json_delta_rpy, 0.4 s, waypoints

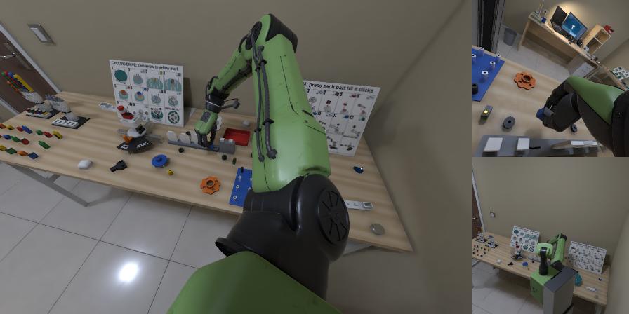R 444 -411 91, 1 4 -100, 4 100 4, 13, tips 15 31 124, 24 58 125, 7 59 125, -10 42 57. Base. Head -58 50. Camera 91 -66 572, 34 -54 -77, -85 -53 0

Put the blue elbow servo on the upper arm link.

{"arm": {"position": {"x": 0.0, "y": 0.5, "z": 99.6}, "grip": 0.00, "thumb": {"thumb_x": 0.9, "thumb_y": 11.2, "thumb_z": -3.7}, "index": {"index_x": -1.1, "index_y": -5.9, "index_z": -2.0}, "middle": {"middle_x": -0.6, "middle_y": -4.8, "middle_z": -2.7}, "ring": {"ring_x": 0.1, "ring_y": -0.8, "ring_z": 0.5}}}
